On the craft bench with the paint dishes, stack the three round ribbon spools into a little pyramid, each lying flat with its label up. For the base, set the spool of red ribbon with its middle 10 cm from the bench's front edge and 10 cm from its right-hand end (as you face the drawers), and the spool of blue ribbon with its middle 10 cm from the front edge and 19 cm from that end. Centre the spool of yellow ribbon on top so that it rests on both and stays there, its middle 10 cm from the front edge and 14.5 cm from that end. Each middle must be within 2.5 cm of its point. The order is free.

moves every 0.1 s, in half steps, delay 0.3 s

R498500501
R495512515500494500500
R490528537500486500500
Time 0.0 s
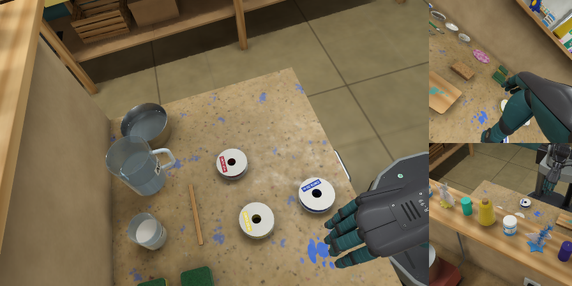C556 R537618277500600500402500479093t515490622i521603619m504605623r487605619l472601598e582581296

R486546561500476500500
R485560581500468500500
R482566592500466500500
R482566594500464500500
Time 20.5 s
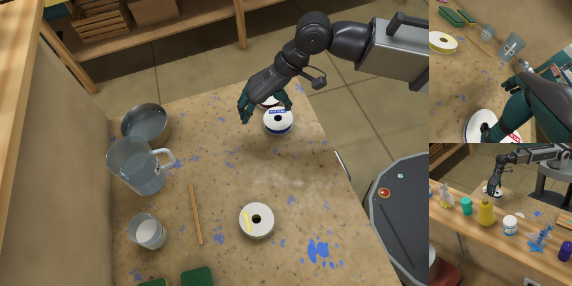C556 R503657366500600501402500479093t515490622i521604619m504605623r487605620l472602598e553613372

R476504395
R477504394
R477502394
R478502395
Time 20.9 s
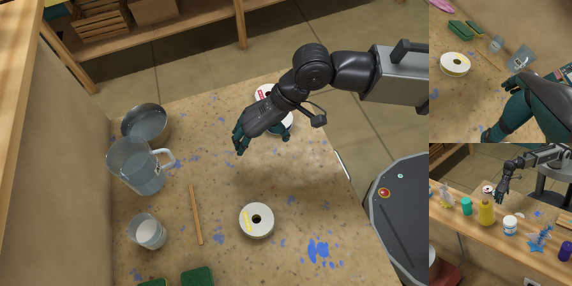C556 R500657347500600501402500479093t515490622i521604619m504605623r487605620l472602598e550613353

R480504397
R481510403
R482512416
R487514435
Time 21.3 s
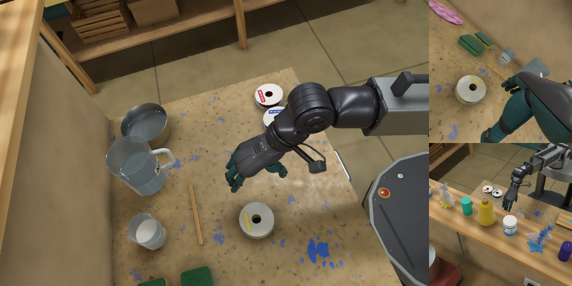C556 R495658321500600501402500479093t515490622i521604619m504605623r487605620l472602598e546613334

R493510462
hold
hold
hold
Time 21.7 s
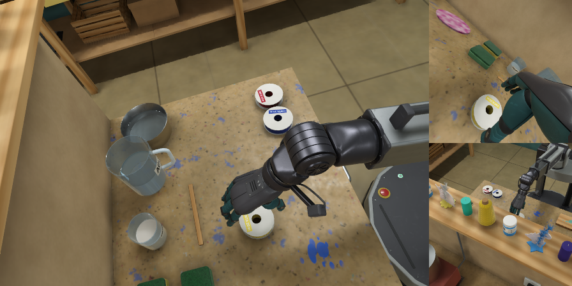C556 R492661304500600501402500479093t515490622i521604619m504605623r487605620l472602598e543615319

hold
hold
R499500503
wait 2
R498500501
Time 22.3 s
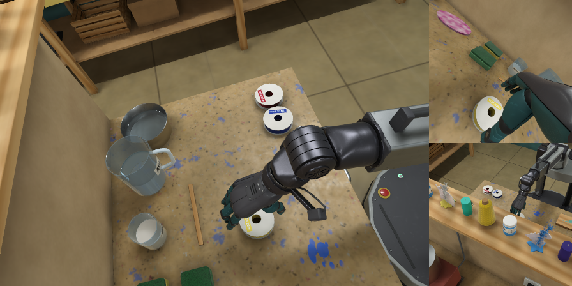C556 R492661304500600500402500479093t515490622i521604619m504605623r487605620l472602598e542615318

hold
R498504501
R502526503
R507548503
R505552504
R499542503
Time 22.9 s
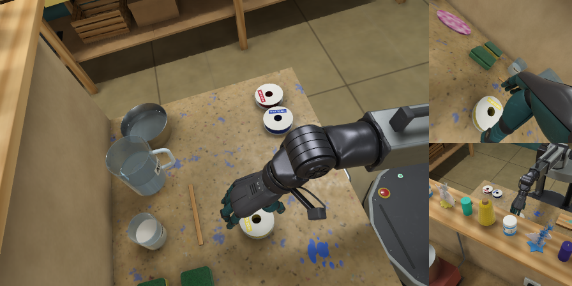C556 R492661304500600500402500479093t515490622i521604619m504605623r487605620l472602598e542616318

R497522502
R498508501
hold
hold
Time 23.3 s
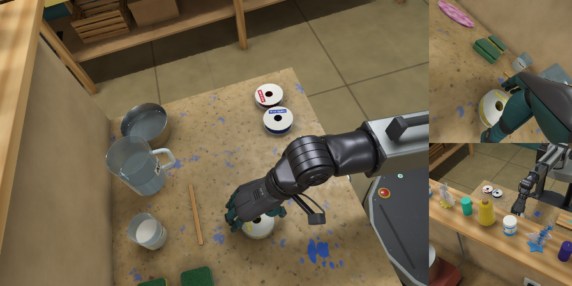C556 R493671304500600500402500479093t515490622i521604619m504605623r487605620l472602598e544624319

R499500503t500502500i500498501m500498500r501499500l500499501
R499502503t500506500i500495502m500495500r501495500l500496502
R499504503t500509500i500492502m500492500r500492500l500494503
Rt500510500i500491503m500490500r500490500l500493504
R500504500t500511500i500491502m500489500r500490500
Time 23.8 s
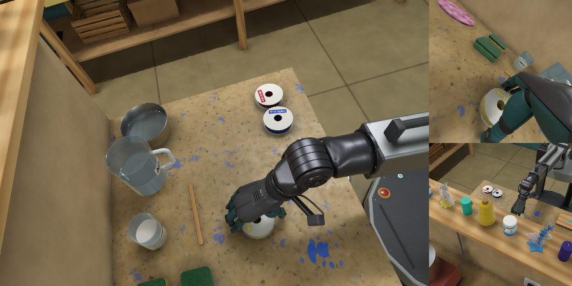C556 R493672305500600500402500479093t515490622i521604619m504605623r487605620l472602598e544625319

R500500500t500511500i500493502m500489500r500490500l500495502
R501478502t500508500i500502500m500499500r500496500
R502454503t500506500i500499500
R504436514t500513500i500494501m500499500
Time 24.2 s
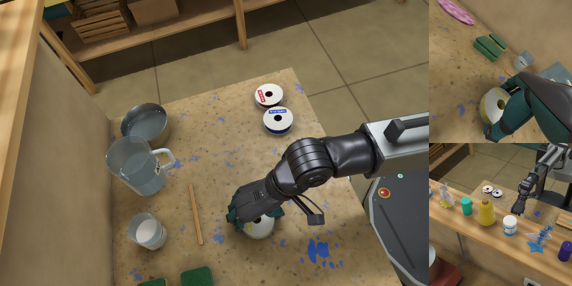C556 R493672305500600500402500479078t515501622i521594622m504594623r488594620l472594602e544625319

R506432525t500516500i499489502m500494500
R503456519
Rt501519499i499487502m500490500r500497500l500497501
Rr500496500l500496502
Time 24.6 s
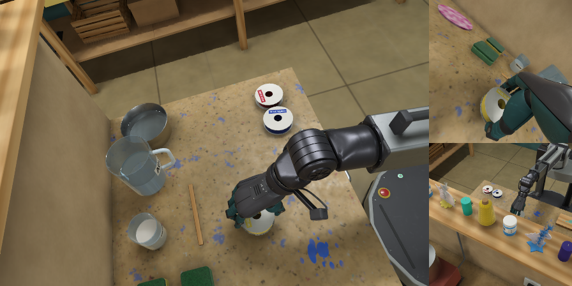C556 R494664306500600500402500479076t515504622i521595622m504594623r488590620l472591603e544618320

R498500501t501520498
R502498506t501521498i500490501m501493499
R506496532
R510492560
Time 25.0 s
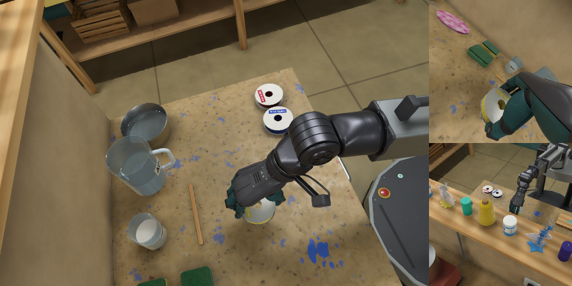C556 R494658308500600500402500479074t515503622i521592622m504591623r488587620l472589604e545613322

R515488580
R517486591
R518490595
R516494596
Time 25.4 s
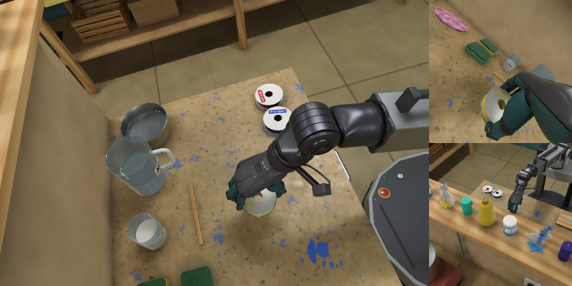C556 R495657315500600500402500479073t515504622i522593622m504592623r488587620l472587605e546613327

R516498599
R517502601
R519504597
R520504594
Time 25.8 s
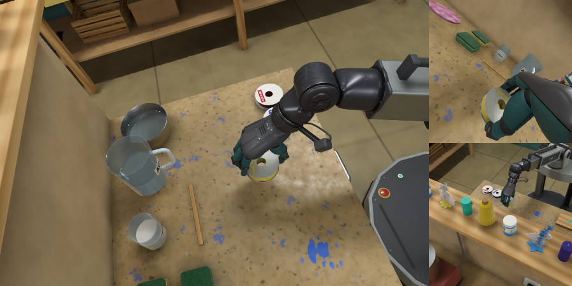C556 R499655335500600500402500479073t515504622i522593622m504592623r488587620l472587605e550611344

R522502595
R523500597
R524500598
R522504595
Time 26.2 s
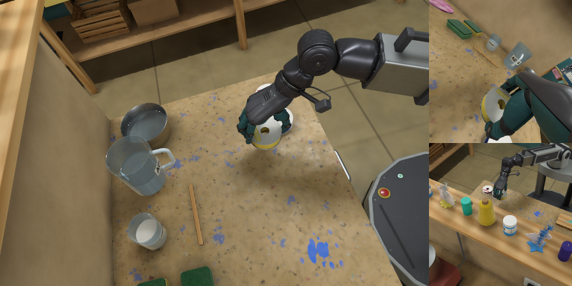C556 R503655353500600500402500478073t515504622i522593622m504592623r488587620l472587605e553612361

R518512581
R513518561
R506514532
R501506509
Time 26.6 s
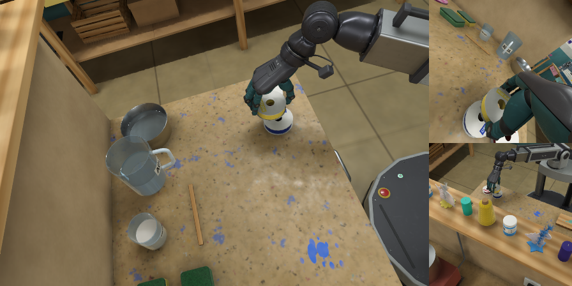C556 R508656377499600500402499479073t515504622i522593622m504592623r488587620l472587605e557612378

hold
hold
hold
hold
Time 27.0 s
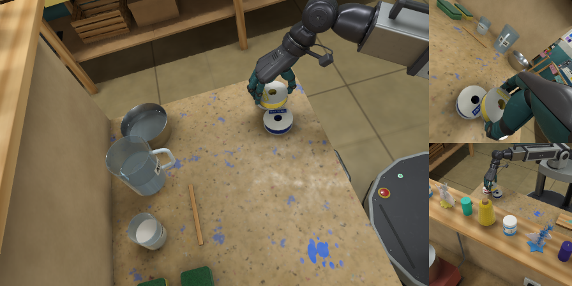C556 R510658385500600500402500479073t515504622i522593622m504592623r488587620l472587605e559614385

R498500497
hold
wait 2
R499520498
R502540496
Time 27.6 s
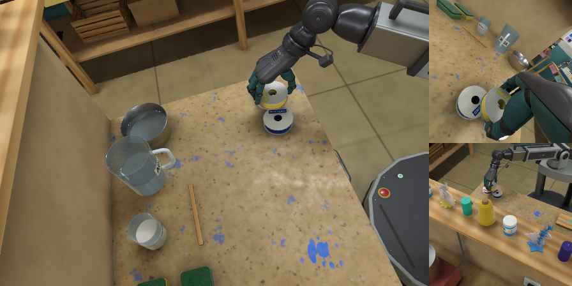C556 R510658385500600500402500479073t515504622i522593622m504592623r488587620l472587605e559614385

R502540496
R500528500
R498514501
hold
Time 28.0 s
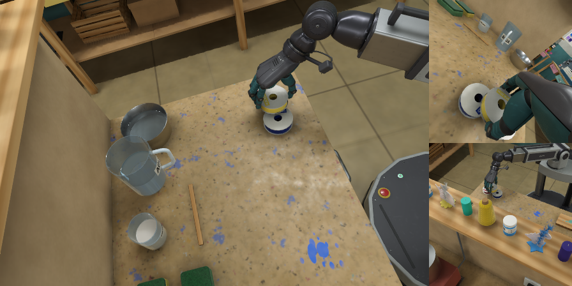C556 R510664384500600500402500479073t515504622i522593622m504592623r488587620l472587605e559617384

R499500498
hold
Rt501515499i499492501m500493500
R497502499t500505500i500497500m500498500
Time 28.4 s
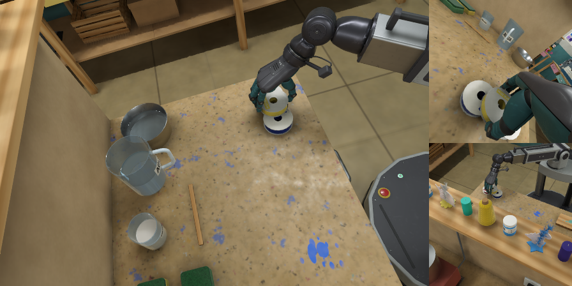C556 R510666384500600500402500479073t515504622i522592622m504592623r488587620l472587605e559620384

R497504499t500499500i500501500m500501500r500501500
Rl500501500
R498500501t499499500i500501500m500501500r500502500
Rm500501500l500502499
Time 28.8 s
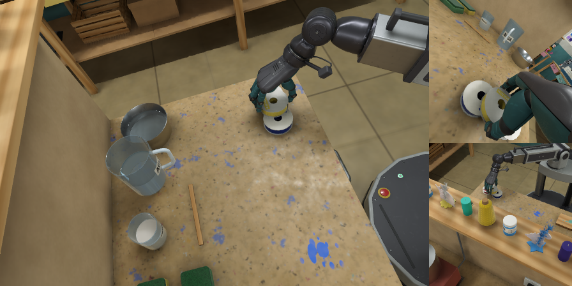C556 R510666384500600500402500479074t516504622i522593622m504593623r488587620l472587605e559620384

R497496499t500497500i500502500m500503500r500504500l500503499
R497478499t500493499i500506498m500506500r500508500l500507497
R497458499t500490499i500508497m500509500r500509500l500508497
R499436498t500490500i500508498m500509500r500510500l501508496
R502418496t500494500r500510500l500508496
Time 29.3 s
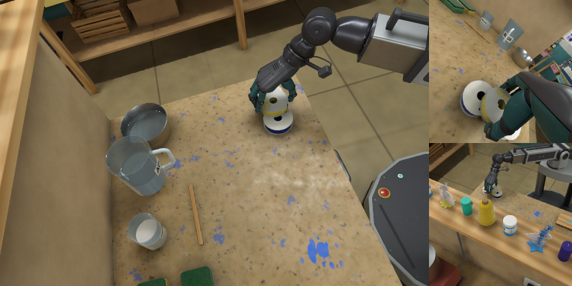C556 R510666384500600500402500479079t515501622i522595621m504595623r488589620l472589604e559620384

R515408498i500501499
R527410504i499500500
R531424508
R530442510
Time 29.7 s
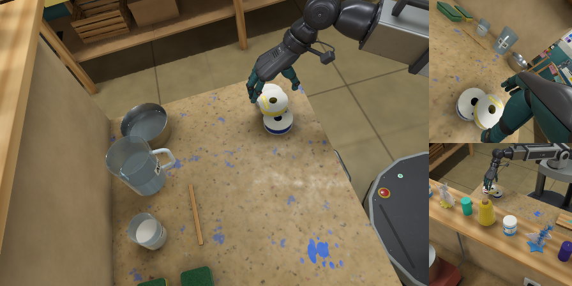C556 R510656384500600500402500479093t515491622i522604619m504604623r487600620l472597601e559609384

R519468504i500499500
hold
R497500499
hold
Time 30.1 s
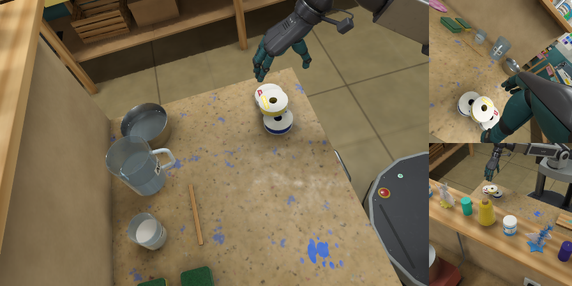C556 R517636385499600500402499479093t515490622i521604619m504605623r487605620l472602598e564596385

hold
hold
hold
hold
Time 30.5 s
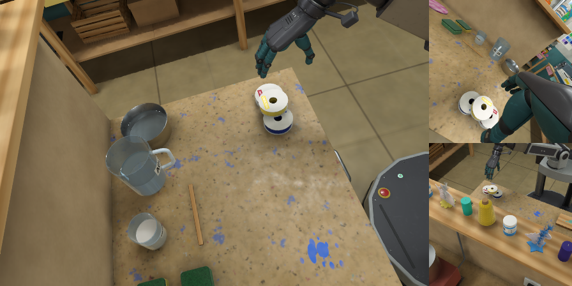C556 R518635386500600500402500479093t515490622i521603619m504605623r487605620l472602598e565594385

hold
hold
hold
hold
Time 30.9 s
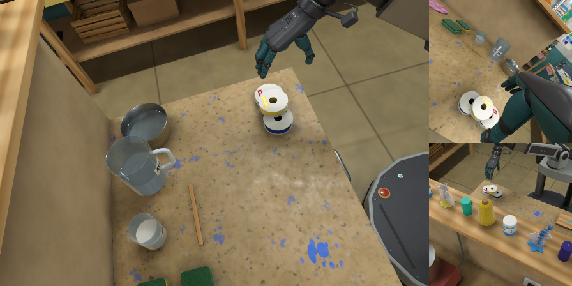C556 R518635386500600500402500479093t515490622i521603619m504605623r487605620l472602598e565594385

hold
hold
hold
hold
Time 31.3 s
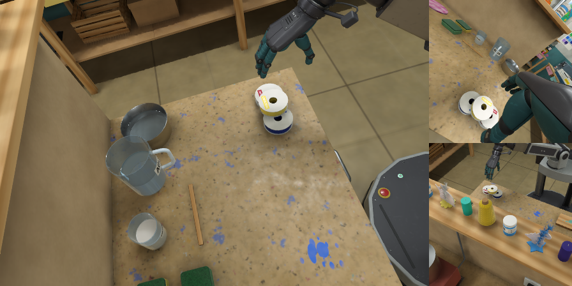C556 R518635386500600500402500479093t515490622i521603619m504605623r487605620l472602598e565594385

done
